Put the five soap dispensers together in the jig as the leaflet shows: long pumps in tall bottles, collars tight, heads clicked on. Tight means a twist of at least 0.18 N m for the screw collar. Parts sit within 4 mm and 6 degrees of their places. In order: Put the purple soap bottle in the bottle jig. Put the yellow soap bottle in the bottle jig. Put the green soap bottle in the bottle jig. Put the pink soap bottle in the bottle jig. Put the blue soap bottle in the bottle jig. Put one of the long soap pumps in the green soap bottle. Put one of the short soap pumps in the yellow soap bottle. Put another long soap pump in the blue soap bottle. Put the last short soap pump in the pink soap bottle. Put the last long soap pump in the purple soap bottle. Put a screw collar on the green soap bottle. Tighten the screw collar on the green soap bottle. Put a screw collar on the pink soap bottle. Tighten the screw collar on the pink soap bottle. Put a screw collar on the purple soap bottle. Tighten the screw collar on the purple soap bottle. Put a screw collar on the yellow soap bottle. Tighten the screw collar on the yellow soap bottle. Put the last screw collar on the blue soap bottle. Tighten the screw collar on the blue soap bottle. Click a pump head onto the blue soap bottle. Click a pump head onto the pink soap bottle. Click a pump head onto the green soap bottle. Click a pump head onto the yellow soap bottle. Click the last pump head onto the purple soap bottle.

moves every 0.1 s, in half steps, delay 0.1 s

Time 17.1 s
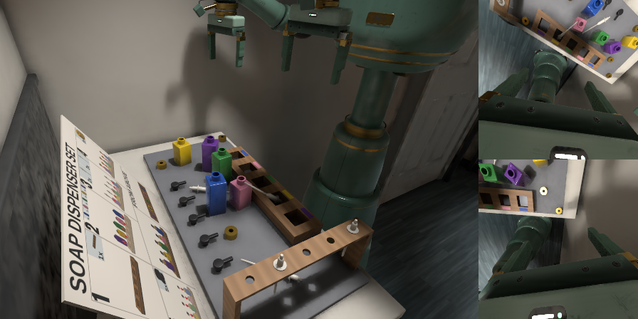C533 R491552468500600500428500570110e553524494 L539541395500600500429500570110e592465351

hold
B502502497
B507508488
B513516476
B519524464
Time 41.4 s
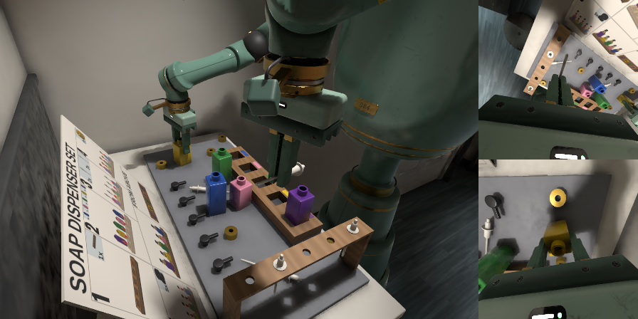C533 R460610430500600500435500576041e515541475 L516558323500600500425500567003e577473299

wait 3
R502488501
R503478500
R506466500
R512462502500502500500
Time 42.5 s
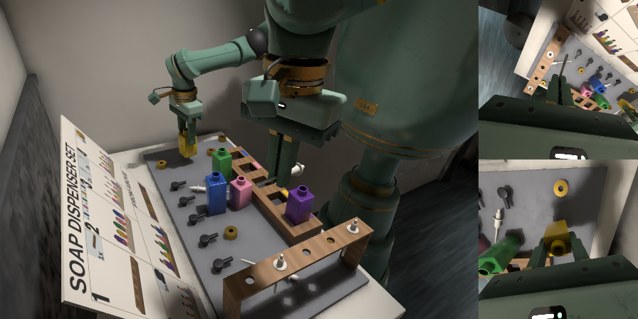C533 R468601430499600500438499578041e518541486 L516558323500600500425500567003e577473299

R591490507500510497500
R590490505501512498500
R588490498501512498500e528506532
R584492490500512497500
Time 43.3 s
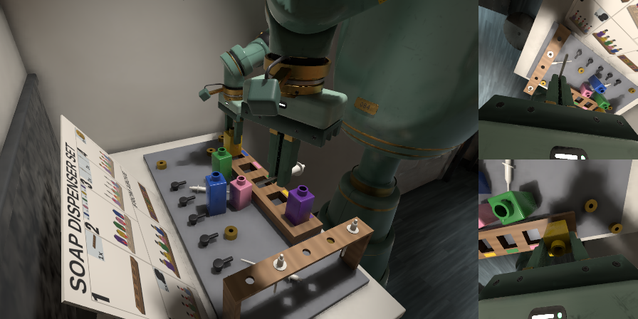C533 R502598424499600500451500587041e526545492 L516558323500600500425500567003e577473299

R547500422
R546500424e507528433
R546500424
R548500425
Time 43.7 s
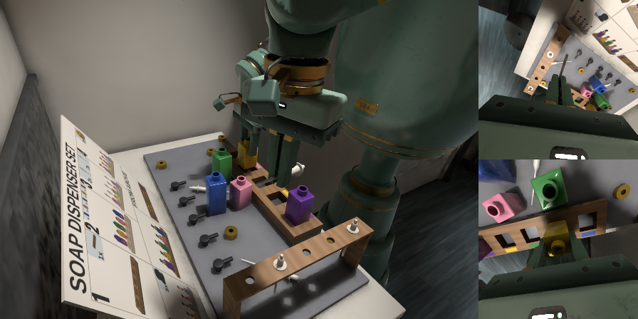C533 R512598408500600500453500588041e527551477 L516557323500600500425500567003e577473299

R546500424
R545500423497500500500
R543500424
R540500431
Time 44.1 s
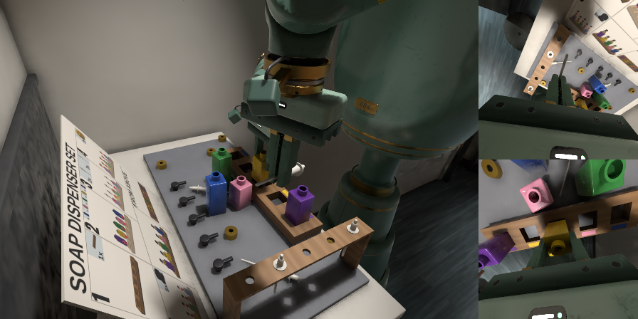C533 R522599392500600500453500588041e529554462 L516558323500600500425500567003e577473299

R534500442
R526502454
R518506473
R510508488
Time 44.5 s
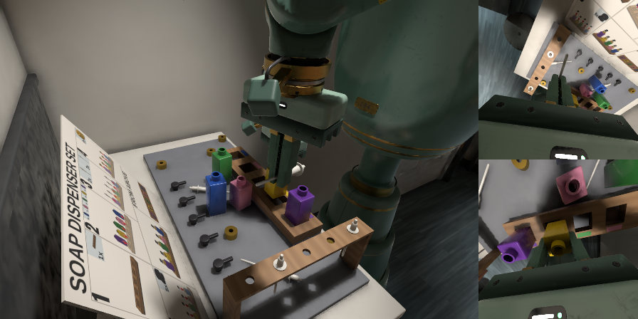C533 R528599382500600500453500588041e531554454 L516558323500600500425500567003e577473299

hold
hold
R500500500
hold
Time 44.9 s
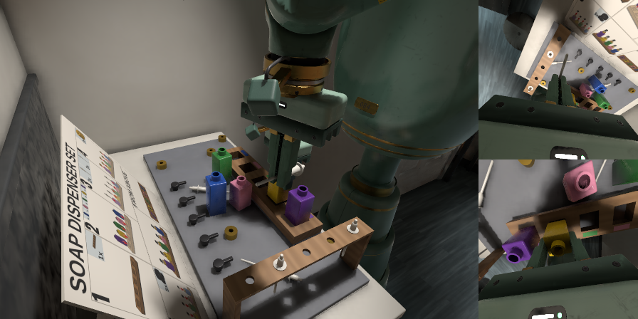C533 R529600380500600499453500588041e532555452 L516558323500600500425500567003e577473299

hold
R499500502
R499502502500498500500
R499506502
R499508502
R502510501
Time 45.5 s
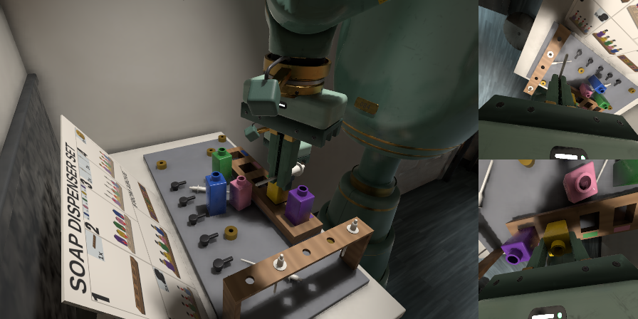C533 R529601380500600500452500588041e532555452 L516558323500600500425500567003e577473299

R502510501
R500510500
R500510500
R500506500
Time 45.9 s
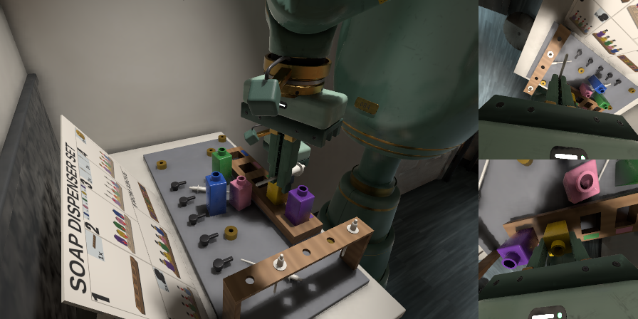C533 R529604380500600500452500588041e532555452 L516558323500600500425500567003e577473299

hold
hold
R500504500
R500508500
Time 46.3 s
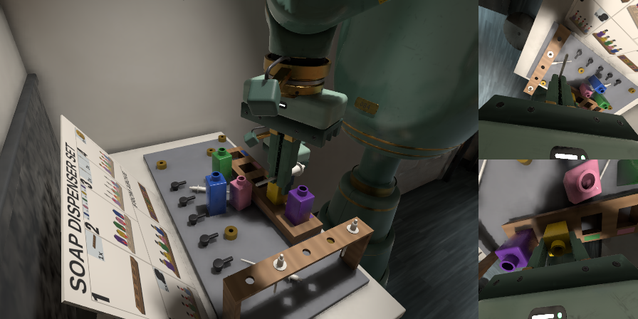C533 R529604380500600499452500588041e532555452 L516558323500600500425500567003e577473299

R500512500
R500514500
R500514500
R500510500
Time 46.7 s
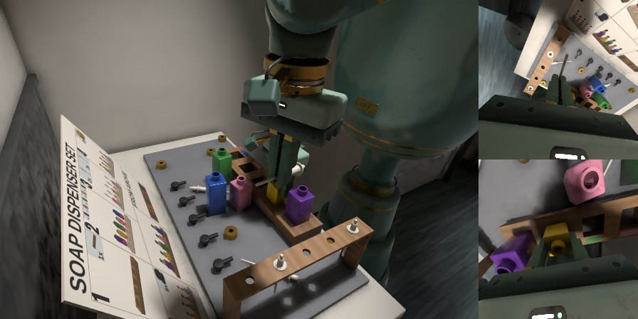C533 R529608380500600500452500588041e533556453 L516557323500600500425500567003e577473299

hold
R499504502
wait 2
R500504500500500500515
hold
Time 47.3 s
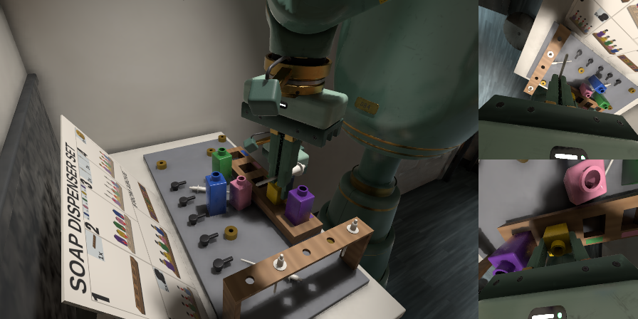C533 R529608380500600500452500588055e533556452 L516558323500600500425500567003e577473299

R500502500
hold
hold
hold
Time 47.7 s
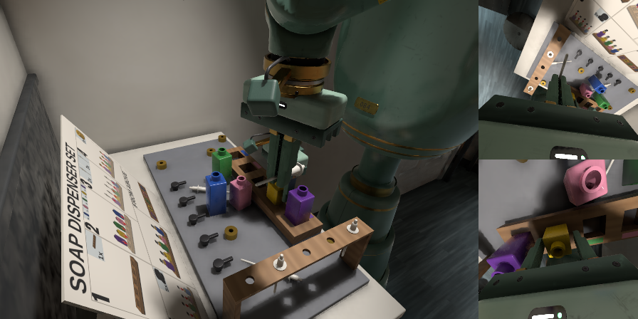C533 R528608380500600500452500588056e533556453 L516557323500600500425500567003e577473299

hold
R500488500
R502476501
R500458500e497500497
R500446500
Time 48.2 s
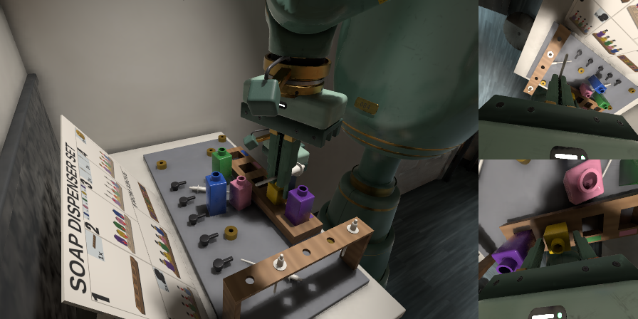C533 R528604380500600499452501588056e533555453 L516558323500600500425500567003e577473299

R500436500
R496434502
R484446510502498501500
R468462523
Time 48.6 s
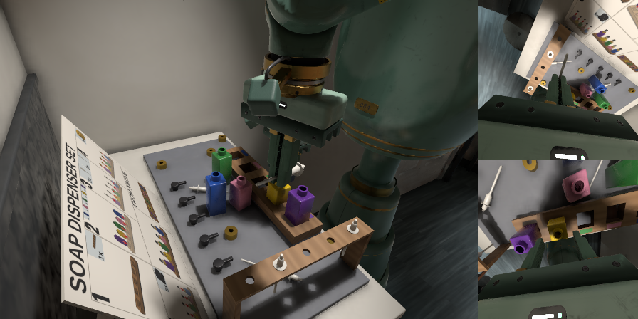C533 R527591381499600499451500587056e528553452 L516557323500600500425500567003e577473299

R446480538501496498500
R432492550501496498500e478488544
R425498554500496500500
R424500556500494500500
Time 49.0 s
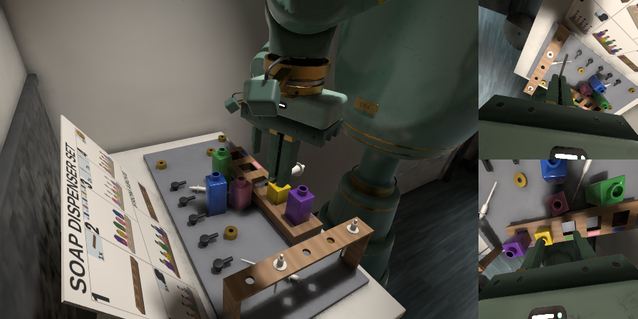C533 R514588390500600499449500586056e523550460 L516557323500600500425500567003e577473299

R425500554e487488544
R426500553502496501500
R434504547502496501500
R445508537
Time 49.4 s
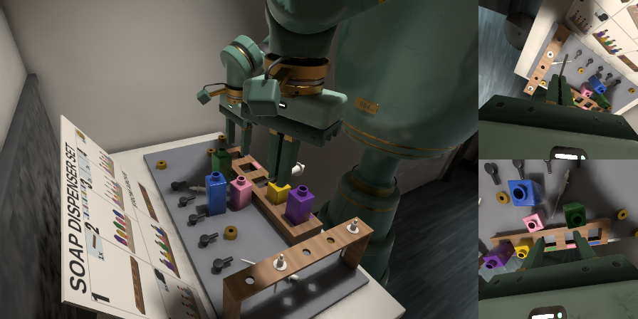C533 R499589401500600500446500584056e521547469 L516558323500600500425500567003e577473299

R461510525
R475508518
R489504509
R497502503
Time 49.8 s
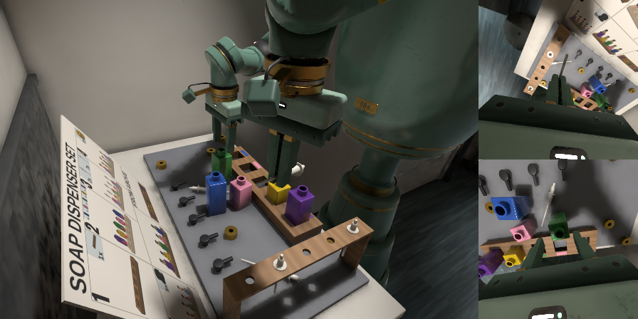C533 R493591405500600500446500584056e520547471 L516558323500600500425500567003e577473299

hold
hold
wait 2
R500506500
R500514500e511510496
